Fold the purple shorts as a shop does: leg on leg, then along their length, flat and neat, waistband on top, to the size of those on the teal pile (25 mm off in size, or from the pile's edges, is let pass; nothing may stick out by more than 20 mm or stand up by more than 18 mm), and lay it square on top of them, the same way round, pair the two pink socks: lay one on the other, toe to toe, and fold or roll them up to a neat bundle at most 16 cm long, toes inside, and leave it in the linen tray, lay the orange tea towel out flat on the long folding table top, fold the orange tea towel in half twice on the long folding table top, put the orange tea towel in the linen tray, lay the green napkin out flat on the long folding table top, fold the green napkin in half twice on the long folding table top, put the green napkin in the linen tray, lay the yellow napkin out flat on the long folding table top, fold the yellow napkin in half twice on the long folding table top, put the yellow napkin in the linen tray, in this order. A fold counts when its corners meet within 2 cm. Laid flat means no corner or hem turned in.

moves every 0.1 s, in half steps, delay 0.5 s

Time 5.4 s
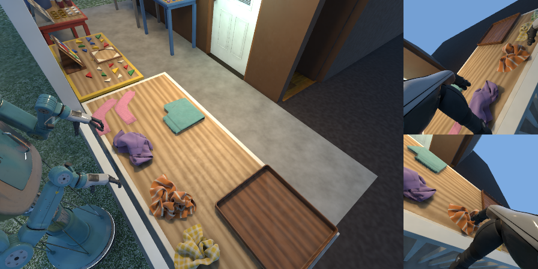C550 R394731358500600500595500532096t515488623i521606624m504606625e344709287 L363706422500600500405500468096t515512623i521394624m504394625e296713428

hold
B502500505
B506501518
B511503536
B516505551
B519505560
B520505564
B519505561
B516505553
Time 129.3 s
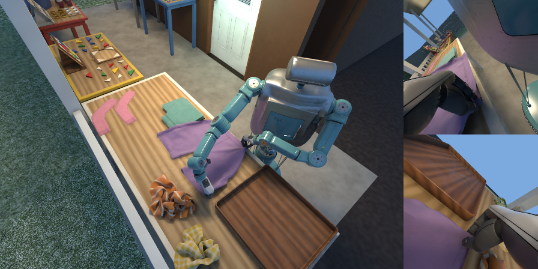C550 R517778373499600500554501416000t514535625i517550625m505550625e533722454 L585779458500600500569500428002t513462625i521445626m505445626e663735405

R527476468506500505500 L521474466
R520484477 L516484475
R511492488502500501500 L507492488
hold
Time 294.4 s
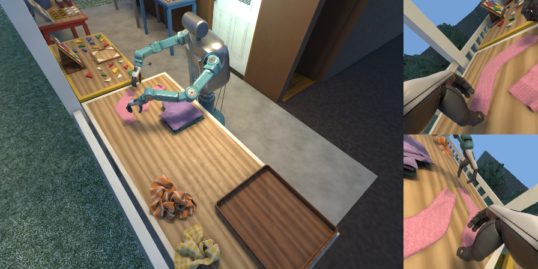C550 R373772604498600493467493406051t515514624i521580625m504580625e406740694 L386773526487599501599513496046t515484624i521423625m504423625e483737539

R500502500
R500502500 L500500500
hold
R498508499 L500510500
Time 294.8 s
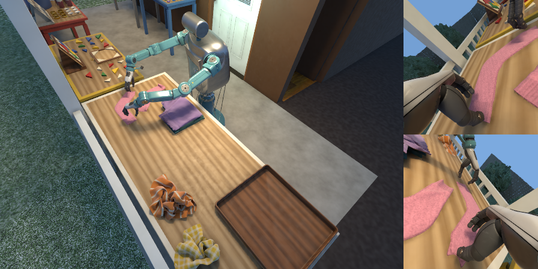C550 R362778599499600495474495404051t515514624i521580625m504580625e407737683 L379779525488599501599512493046t515484624i521423625m504423625e474733546

R496522495 L496524502498498499500
R493534492503502500500 L493536502498498496500
R492536491 L492538501
R494528495503500500500 L494528501500500497500
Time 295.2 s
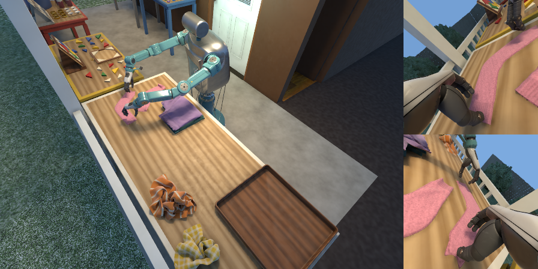C550 R362779599499600495474495404051t515514624i521580625m504580625e407738683 L379779524488599502599512492046t515484624i521423625m504423625e474733546

R497514498 L497514500
L499504502
hold
hold
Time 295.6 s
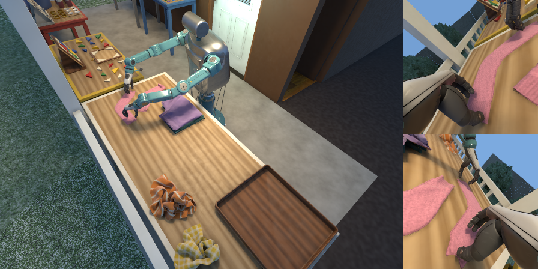C550 R361784598499600496473496404051t515514624i521580625m504580625e408739680 L378784525490599501599510493046t515484624i521423625m504423625e470732551

hold
hold
hold
hold
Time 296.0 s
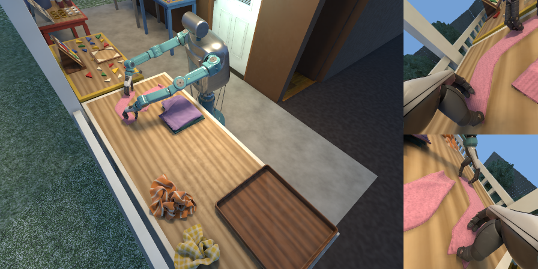C550 R360786597499600497474497404051t515514624i521580625m504580625e409739678 L377787525490600501599510493046t515484624i521423625m504423625e467729554

hold
R500502500 L501502498
R500506500 L503506500
R503512500 L503510500e499502502
R503512500 L503512500500502500500
R498498499 L500500500500500500500e501502498
hold
R498496499
hold
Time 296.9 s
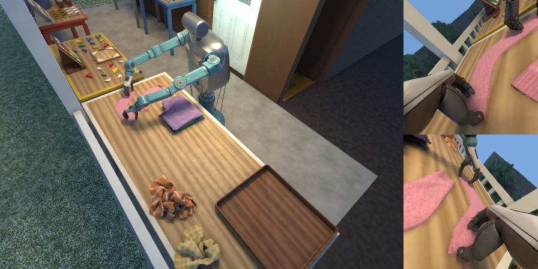C550 R360787598499600497473497404051t515514624i521580625m504580625e409739678 L378787525490600501599510493045t515483624i521423625m504423625e467730554

Lt500501500
hold
hold
R500502500 L500502500
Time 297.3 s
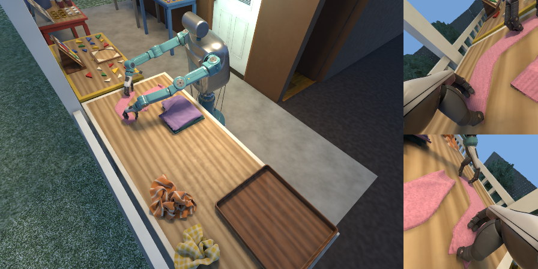C550 R360787597499600497474497404051t515514624i521580625m504580625e409739678 L378787525491600501599509493045t515483624i521423625m504423625e467730554

R500504500 L500504500
R500506500 L499506502t500501501
R500506500
L500506500
Lt501501500
Lt501502500
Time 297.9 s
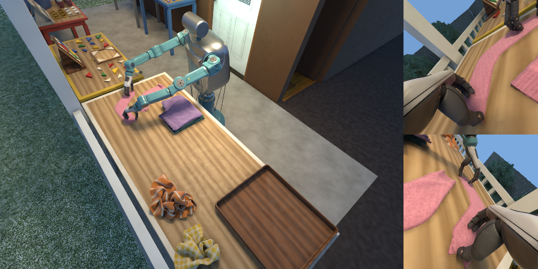C550 R360788597499600497473497404051t515514624i521580625m504580625e409739678 L378787525490600501599510493045t515483624i521423625m504423625e467730554

hold
Lt501501500i500501500
R498504499t500505500i500495500m500495500 Lt501495500i500505500m500505500
hold
R498506499i500495500m500495500 Lt501495500i500505500m500505500
Rt500504500i500495500m500495500 Lt500495500i500505500m500505500
Rt500504500i500495500m500495500 Lt500495500i500505500m500505500
R500506500t500504500i500495500m500495500 Lt500495500i500505500m500505500
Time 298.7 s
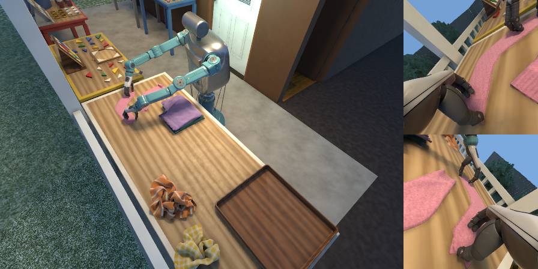C550 R360788598499600497473497404050t515515624i521579625m504580625e409739678 L378787525491600500599510493045t515483625i521423625m504423625e467729555

Rt500505500i500495500m500495500 Lt500495500i500505500m500505500
Rt500505500i500494500m500495500 Lt500495500i500505500m500505500
Rt501505500i500494500m500495500 Lt500495500i500505500m500505500
R498508499t501506500i500494500m500495500 Lt500495500i500506500m500505500
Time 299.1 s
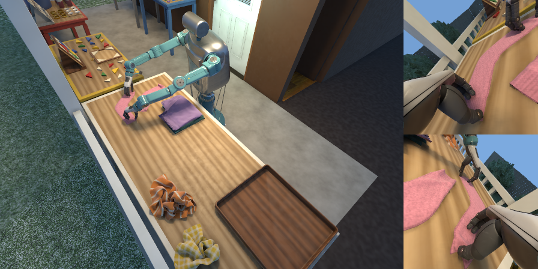C550 R360788597499600497473497404040t515518624i521573626m504573625e409739678 L378788525491600500599509493033t515478625i521430625m505430625e467729555

Rt501506500i500494500m500495500 Lt500495500i500506500m500505500
Rt500506500i500494500m500495500 Lt500495500i500506500m500505500
R500506500t500506500i500494500m500495500 Lt500495500i500506500m500505500
Rt500506500i500493500m500495500 L498506499t500495500i500506500m500505500
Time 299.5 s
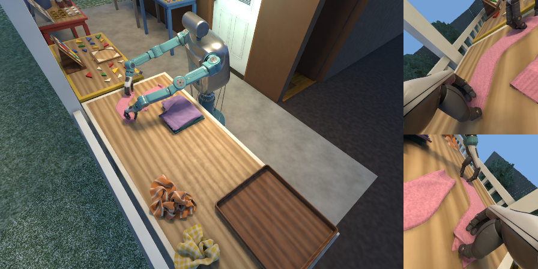C550 R360788597499600497473497404030t514521625i521566626m504567625e409739678 L378788525491600501599510493021t515473625i521437626m505436625e467729555

Rt500506500i500493500m500495500 L500506500t500495500i500507500m499505500
R499508502t500507500i500492499m500495500 Lt500495500i500507499m499505500
Rt500507500i500492498m500495500 Lt500495500m500506500
Rt500507499m500495500 L500508500t500494500m500506500
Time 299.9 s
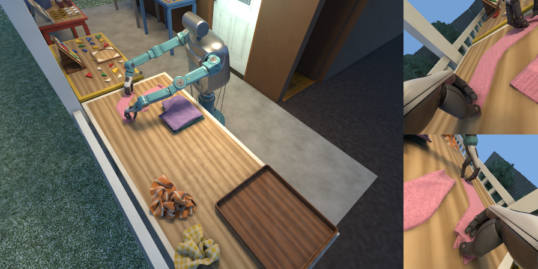C550 R360788597499600497473497404019t515526625i521559626m504560625e410739678 L378788525490600501599510493009t515467625i521444626m505443625e467729555

Rt500508499m500494500 Lt501493499
Rt500503499m500494500 Lt501492499
Rt501511497i499494498m501497498 Lt501490496i499505498m501505497
Rt502524492i498485494m501493496 Lt502479491i498513494m501508495
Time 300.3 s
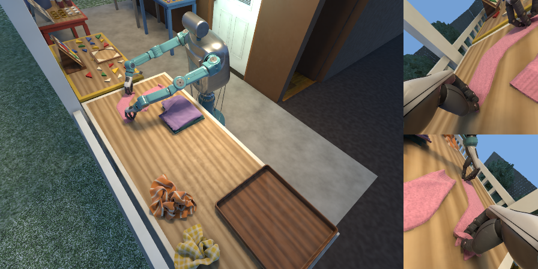C550 R360788597499600497473497404005t515533625i521551626m504555625e409739678 L378788525490600501599510493000t515461625i521451625m504448626e467729555

Rt504535485i497478489m501490494 L500508500t504469484i497521490m501511493
R500506500t504536483i497477488m501489494 Lt505469483i497522489m501510494
hold
L500508500t506472485
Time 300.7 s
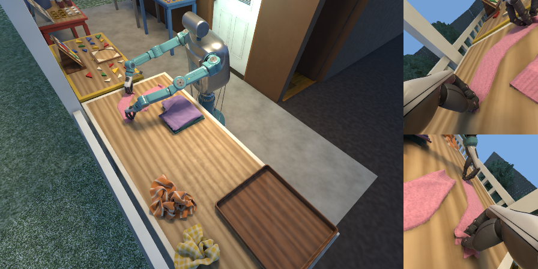C550 R360788597499600497474497404001t515534625i521550626m504550626e409739678 L378788525490600501599510493000t515459626i522450625m504452626e467729555

R500508500
hold
hold
hold
